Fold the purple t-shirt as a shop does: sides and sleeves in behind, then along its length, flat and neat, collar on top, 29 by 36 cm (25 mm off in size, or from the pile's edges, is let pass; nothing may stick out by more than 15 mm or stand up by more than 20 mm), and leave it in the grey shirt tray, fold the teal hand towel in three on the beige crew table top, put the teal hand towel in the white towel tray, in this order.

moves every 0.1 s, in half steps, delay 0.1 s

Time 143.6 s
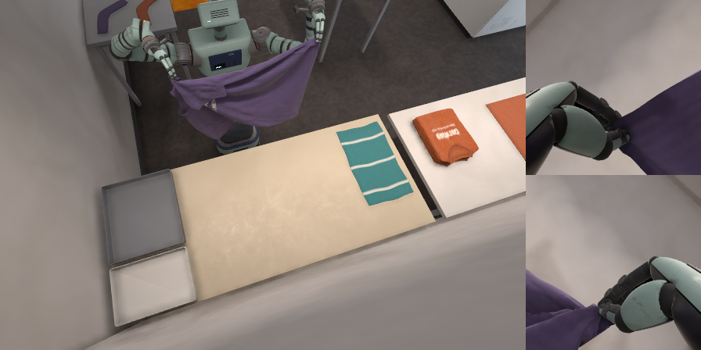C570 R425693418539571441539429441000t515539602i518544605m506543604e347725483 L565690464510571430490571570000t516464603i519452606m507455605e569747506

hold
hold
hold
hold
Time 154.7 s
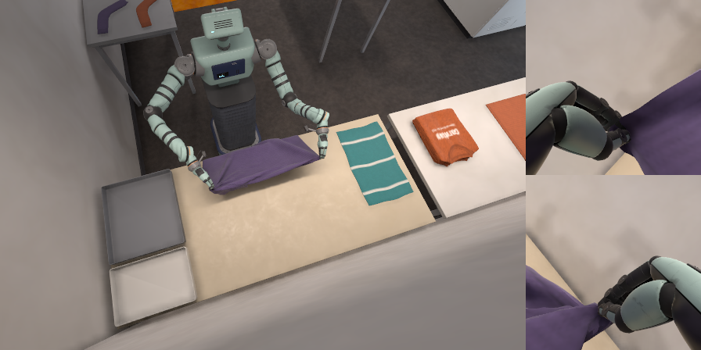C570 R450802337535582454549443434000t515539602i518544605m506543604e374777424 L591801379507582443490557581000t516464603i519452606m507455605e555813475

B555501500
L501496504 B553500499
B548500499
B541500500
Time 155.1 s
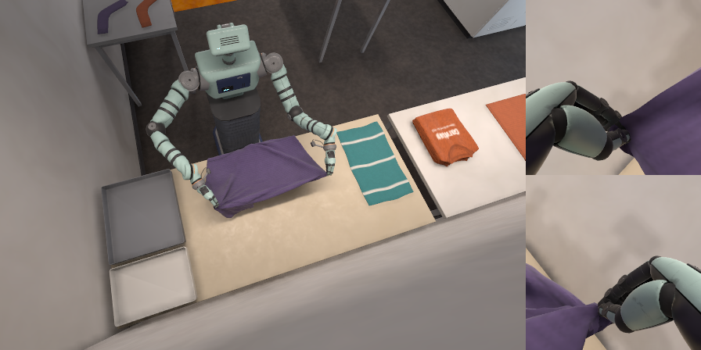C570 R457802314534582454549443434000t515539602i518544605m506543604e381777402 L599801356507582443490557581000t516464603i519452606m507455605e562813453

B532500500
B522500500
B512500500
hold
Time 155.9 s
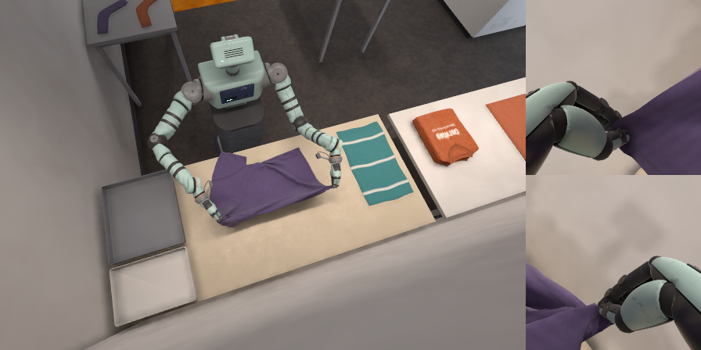C570 R460802303535582454549442434000t515539602i518544605m506543604e384777392 L602800345507582443490557581000t516464603i519452606m507455605e566813443

hold
hold
hold
hold
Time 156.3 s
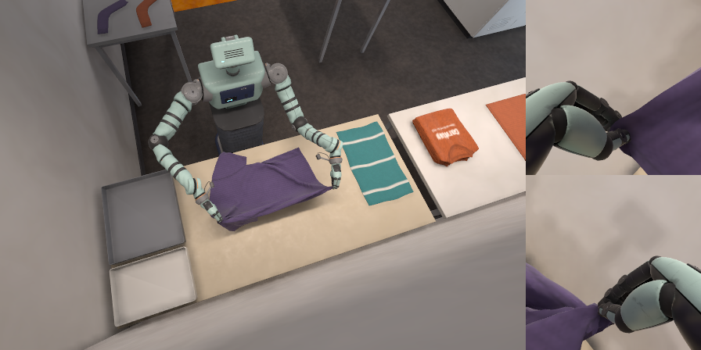C570 R460802302535582454549443434000t515539602i518544605m506543604e384777392 L602800344507582443490557581000t516464603i519452606m507455605e566813443

hold
hold
hold
hold
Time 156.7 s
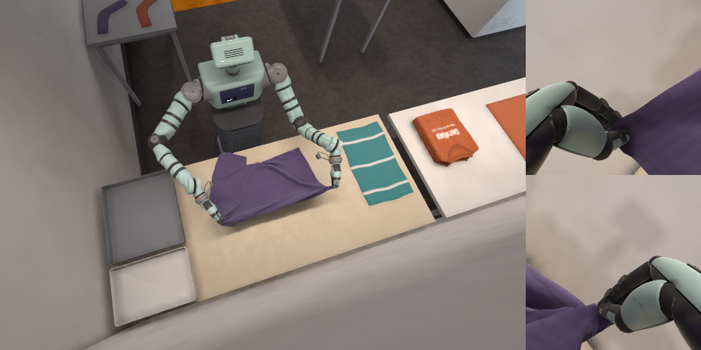C570 R460802302535582454549443434000t515539602i518544605m506543604e384777392 L602800344507582443490557581000t516464603i519452606m507455605e566813443

hold
hold
hold
hold
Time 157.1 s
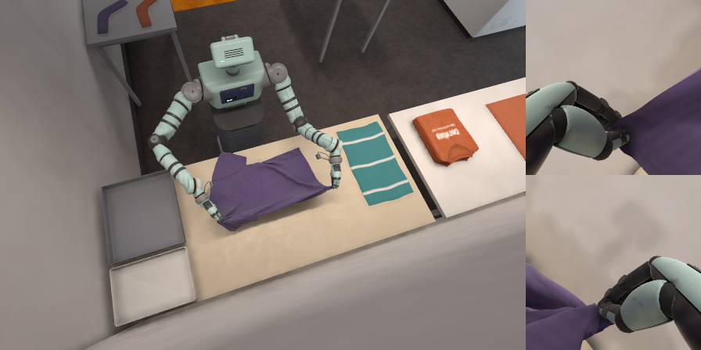C570 R460802302535582454549443434000t515539602i518544605m506543604e384777392 L602800344507582443490557581000t516464603i519452606m507455605e566813443

hold
hold
hold
hold
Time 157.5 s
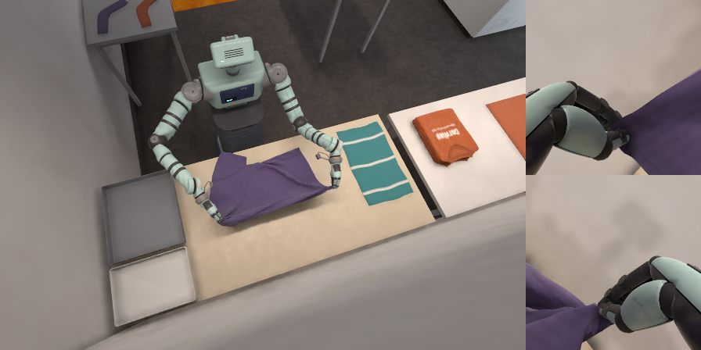C570 R460802302535582454549443434000t515539602i518544605m506543604e384777392 L602800344507582443490557581000t516464603i519452606m507455605e566813443

hold
hold
hold
hold
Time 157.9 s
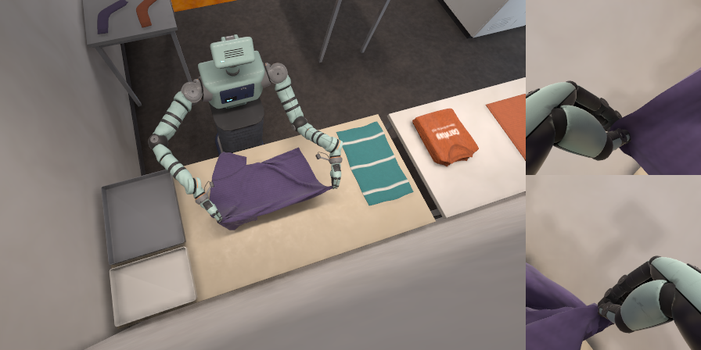C570 R460802302535582454549443434000t515539602i518544605m506543604e384777392 L602800344507582443490557581000t516464603i519452606m507455605e566813443

hold
hold
hold
hold
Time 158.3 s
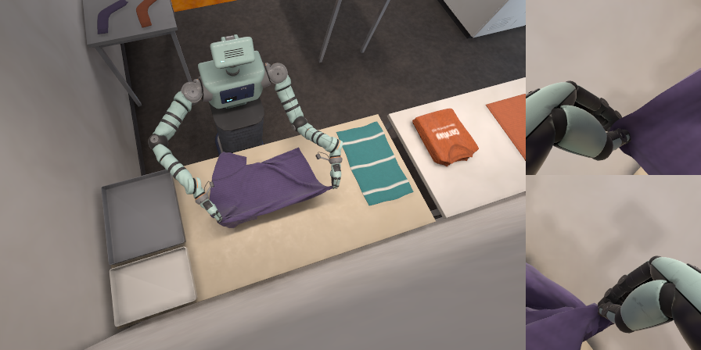C570 R460802302535582454549443434000t515539602i518544605m506543604e384777392 L602800344507582443490557581000t516464603i519452606m507455605e566813443

hold
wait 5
L500494503
R501494504
Re502506496 Le503506492
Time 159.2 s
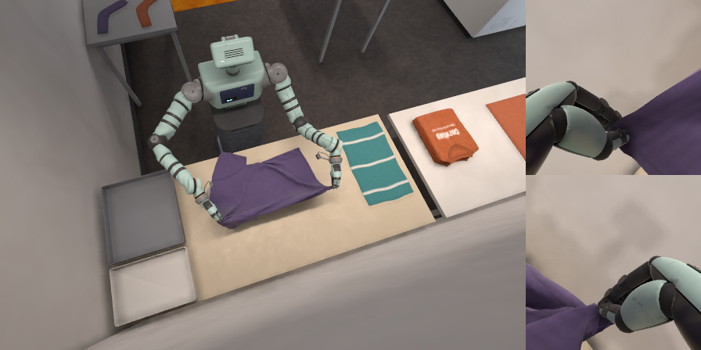C570 R460801302535582454549442434000t515539602i518544605m506543604e384777392 L602800344507582443490557581000t516464603i519452606m507455605e566813442

R500494503e499510493 L500494503e505516488
Re498514491 L500494503e505520485
R500492503e496514493 Le507520484
R500492506e495516491 Le508524482
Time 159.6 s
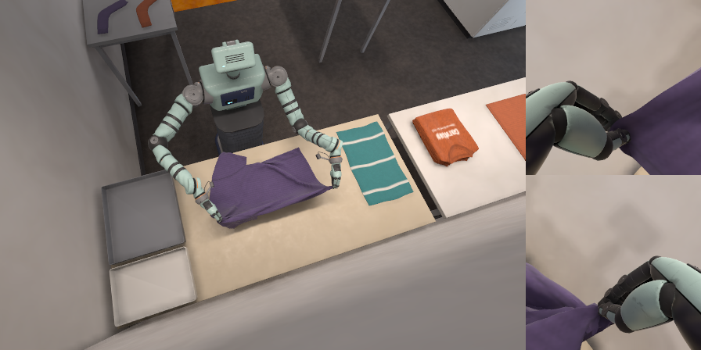C570 R460802302534582454549443434000t515539602i518544605m506543604e383780391 L602800344507582443490557581000t516464603i519452606m507455605e567818440

Re497520490 Le510526478
Re497522490 Le512528477
Re498524489 L500492503e512528474
Re498524489 Le512528474
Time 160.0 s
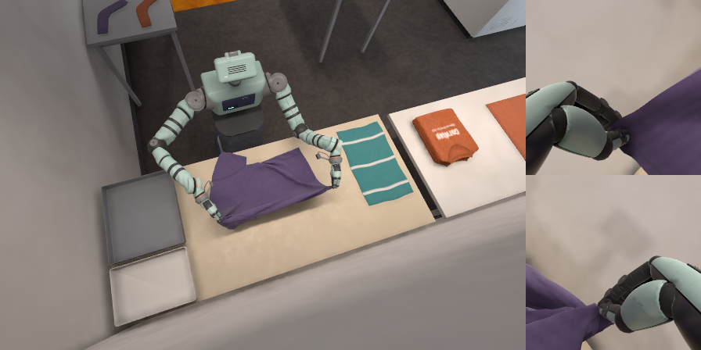C570 R460802302534582454549443434000t515539602i518544605m506543604e381785389 L602800344507582443490557581000t516464603i519452606m507455605e569824435

Re498524489 Le512526474
Re500526487 Le512526474
Re500528487 L500496503e512526471
R501496504e502528487 Le511524472
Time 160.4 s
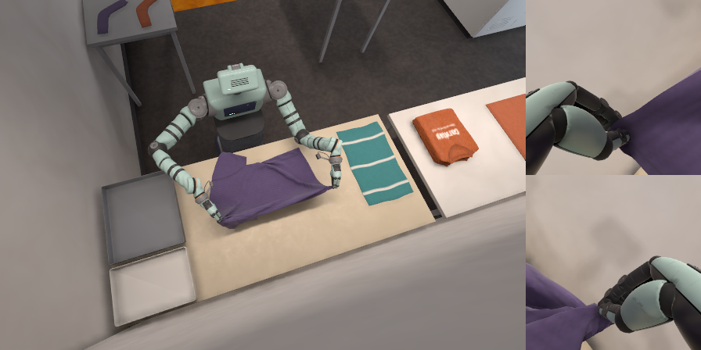C570 R460801303534582454549443434000t515539602i518544605m506543604e380790387 L602800344507582443490557581000t516464603i519452606m507455605e572831429

Re502524487 Le509520477
R500496503e504520489 L498496504e508516482
R500498503e505518490 L500498506e507514486
R500498503e505516490 Le504510489
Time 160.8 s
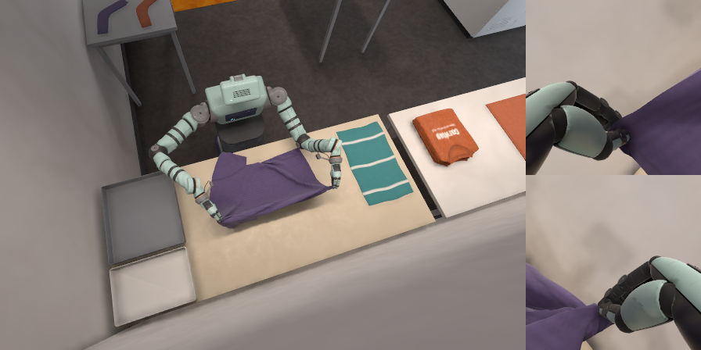C570 R460802302535582454549442434000t515539602i518544605m506543604e379794386 L602800344507582443490557581000t516464603i519452606m507455605e574835425

R500500503 L500500503
hold
L500498503
hold
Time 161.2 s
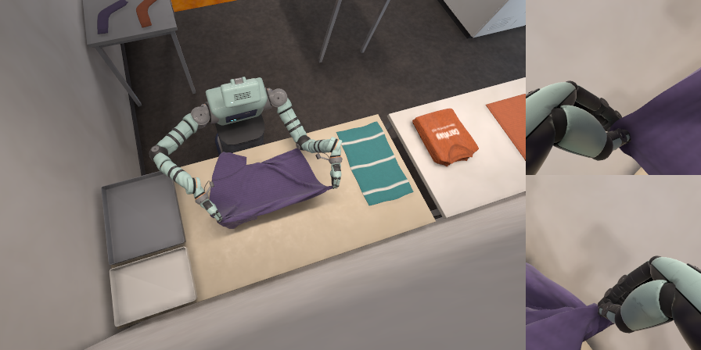C570 R460801303535582454549442434000t515539602i518544605m506543604e379795385 L602800344507582443490557581000t516464603i519452606m507455605e575835424

hold
hold
hold
hold
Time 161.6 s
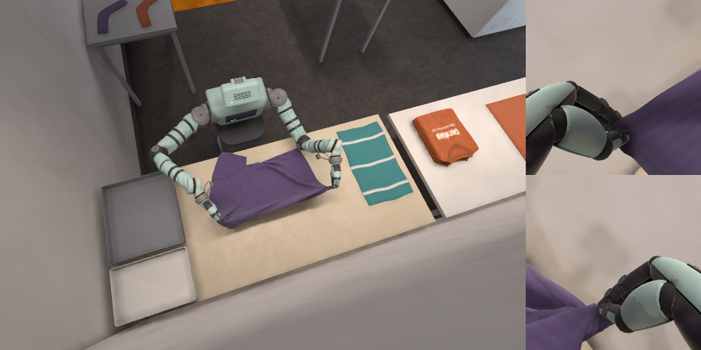C570 R460802302535582454549442434000t515539602i518544605m506543604e379795385 L602800344507582443490557581000t516464603i519452606m507455605e574835424

hold
hold
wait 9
L500496503e520500512
Le555496537
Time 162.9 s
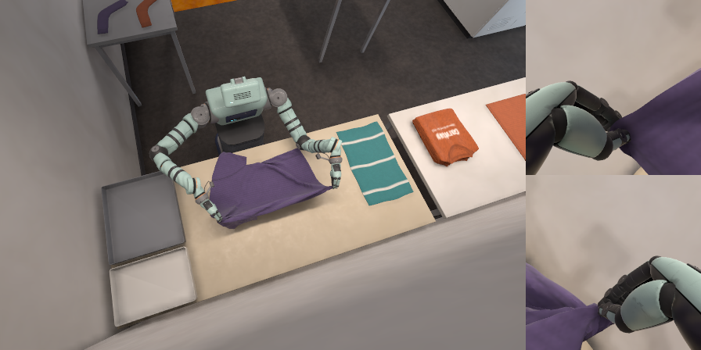C570 R460802302535582454549443434000t515539602i518544605m506543604e379795385 L602800344507582443490557581000t516464603i519452606m507455605e576835426

Le577484556
Le580472563
Le576460564
Le566450562
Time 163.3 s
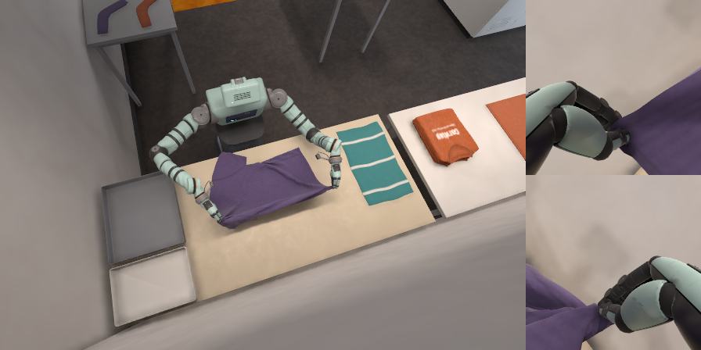C570 R461802303535582454549442434000t515539602i518544605m506543604e379796385 L602800344508582443490557581000t516464603i519452606m507455605e593830439

L500496503e557440557
Le547432552
Le537428547
Le527426540
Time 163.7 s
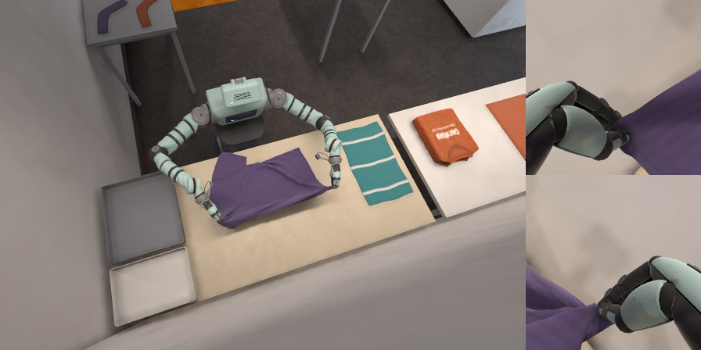C570 R461802302535582454549443434000t515539602i518544605m506543604e379795385 L602800344508582443490557581000t516464603i519452606m507455605e604815451

Le516438528
L501496504
hold
hold
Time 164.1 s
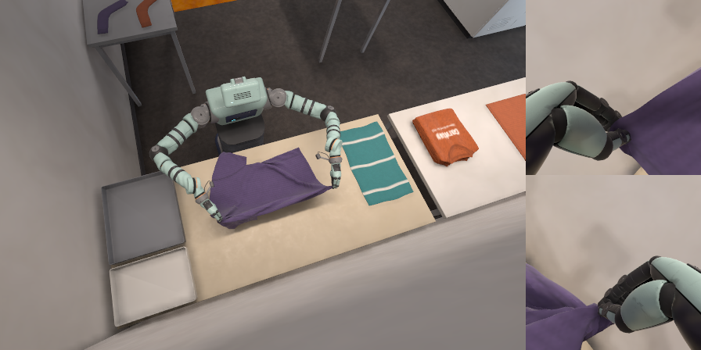C570 R461802303535582454549443434000t515539602i518544605m506543604e379795385 L602800344507582443490557581000t516464603i519452606m507455605e606807456

hold
hold
hold
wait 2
R502498493 L502502490500498500500
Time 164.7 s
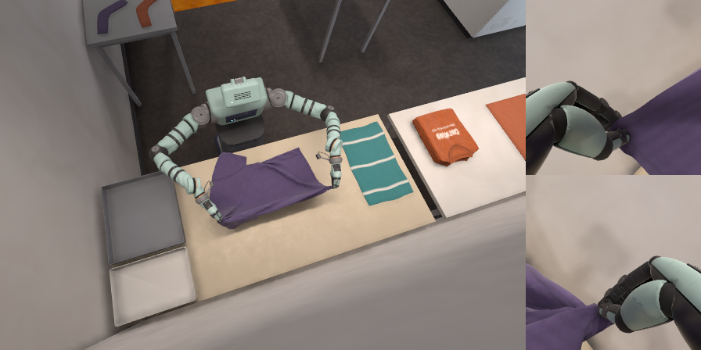C570 R461802302535582454549443434000t515539602i518544605m506543604e379795385 L602800344507582443490557581000t516464603i519452606m507455605e607807456

R506500482500502500500 L506508479500496500500
R507502478 L508512475500496500500
R506502479 L508510475500496500500
R504500480 L506508476499494498500
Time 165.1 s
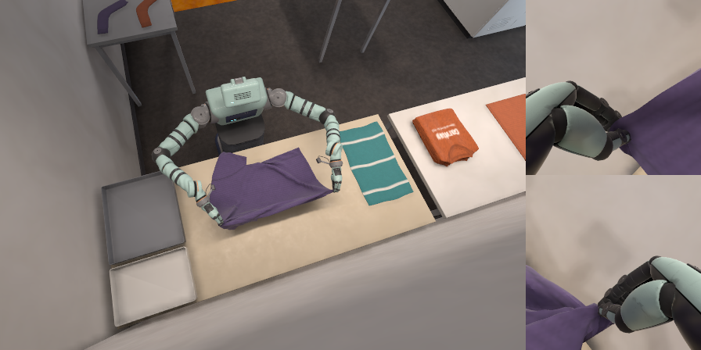C570 R462803297534582454548443434000t515539602i518544605m506543604e383796383 L604804338509582444487557581000t516464603i519452606m507455605e604808451

R507500481500502500500 L505510478499494498500
R506500479 L506510476500496500500
R506500479498502501500 L506510476500496500500
R506502479 L506510476498494501500
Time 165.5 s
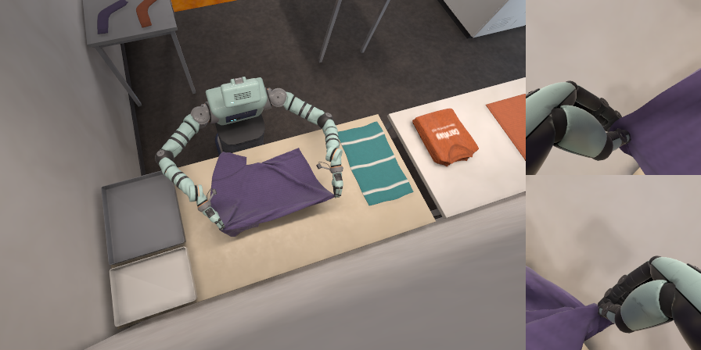C570 R464804292533582454548443433000t515539602i518544605m506543604e387797380 L606806333510582444485557581000t516464603i519452606m507455605e602810445

R506500482500502500500 L507508478497494500500
R502498490 L502504487
hold
hold
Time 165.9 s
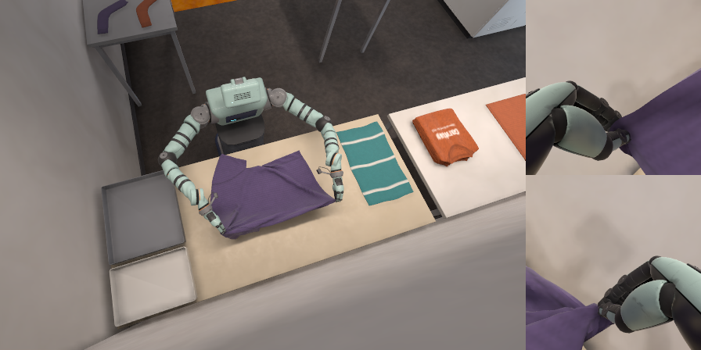C570 R465804289533582454548443433000t515539602i518544605m506543604e390798378 L607808329512582444483558580000t516464603i519452606m507455605e600811442

hold
hold
hold
hold
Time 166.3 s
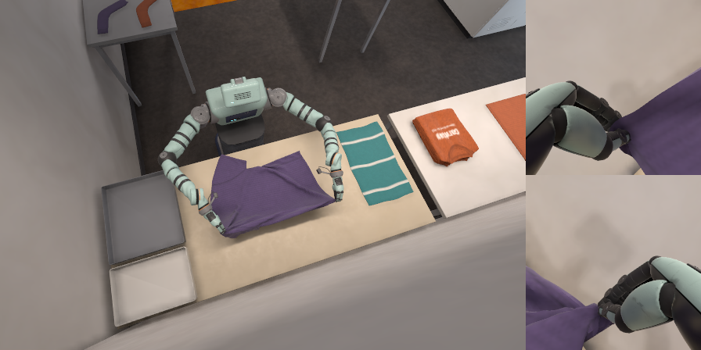C570 R464804289533582454547443433000t515539602i518544605m506543604e390798378 L607808329512582444483558580000t516464603i519452606m507455605e600811442

R498494501
hold
hold
hold
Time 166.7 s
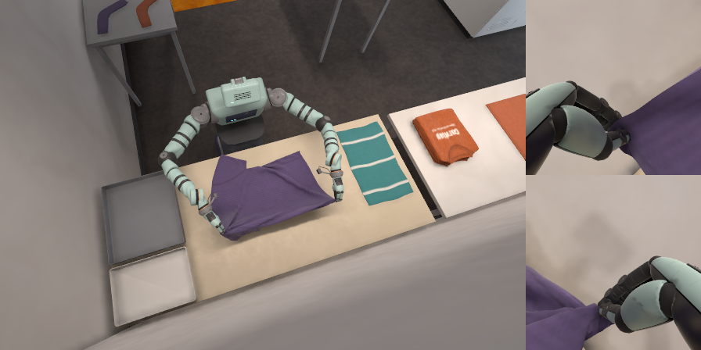C570 R464804289533582454547443433000t515539602i518544605m506543604e390797378 L607808329512582444483558580000t516464603i519452606m507455605e600811442

hold
hold
hold
hold
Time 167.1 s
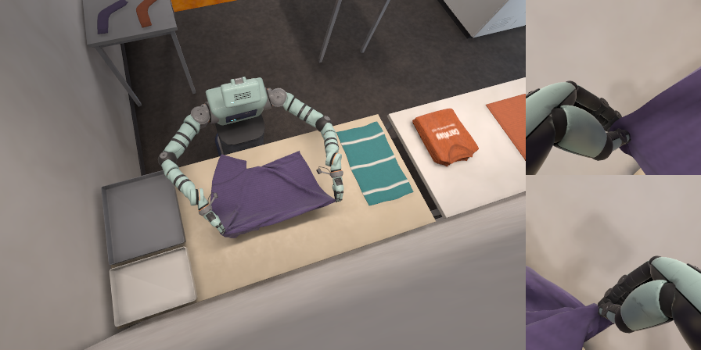C570 R464804289533582454547443433000t515539602i518544605m506543604e390798378 L607808329512582444483558580000t516464603i519452606m507455605e600811442

hold
hold
hold
hold
hold
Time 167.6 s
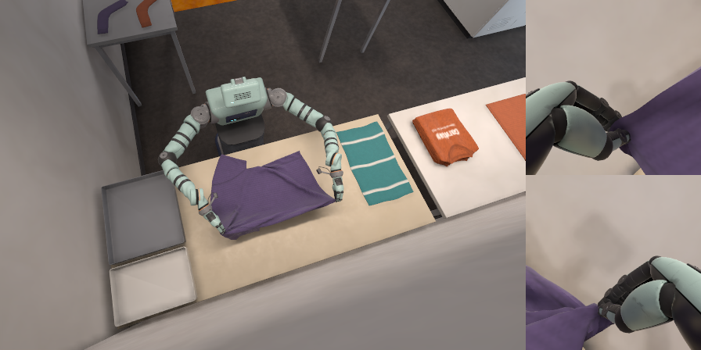C570 R464804289533582454547443433000t515539602i518544605m506543604e390798378 L607808329512582444483558580000t516464603i519452606m507455605e600811442

hold
hold
R500500503 L500500503
R500516503501502502500 L500516503503500500500
R500530506505506503500 L500534503507500502500
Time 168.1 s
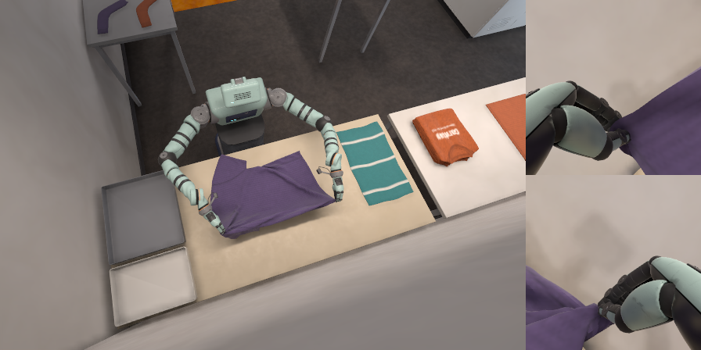C570 R464806289532583454547444432000t515539602i518544605m506543604e390798378 L607810329512582444483557580000t516464603i519452606m507455605e600812442

R500536506505506503500 L498542501507500502500
R500538506505506503500 L498542501508500501500
R498536507507506505500 L500540503508500501500
R499534508507506505500 L498536504507500502500
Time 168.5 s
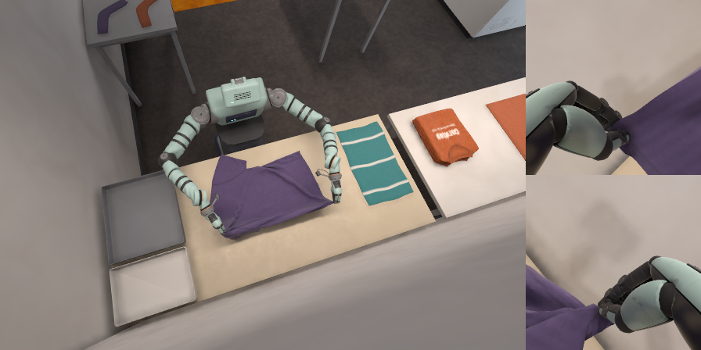C570 R464815290528586457545449427000t515539602i518544605m506543604e390800378 L607820329511586450482551584000t516464603i519452606m507455605e599815442

R498534510508506506500 L498532504510500502500
R498534513511506507500 L497532505515500503500
R496534517512506505500 L496532511517500504500
R494534518511506507500 L495530515515500503500
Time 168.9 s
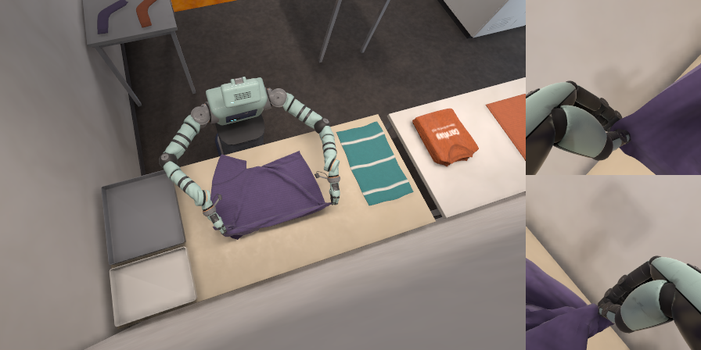C570 R463824292522590462544456422000t515539602i518544605m506543604e390801378 L607829330509591459481542589000t516464603i519452606m507455605e599816442

R494532524511506507500 L493528519515500503500
R492530528512506505500 L494528524515500503500
R492530531512504505500 L492526528515500503500e504496505
R490530535512504505500 L490526532517500504500
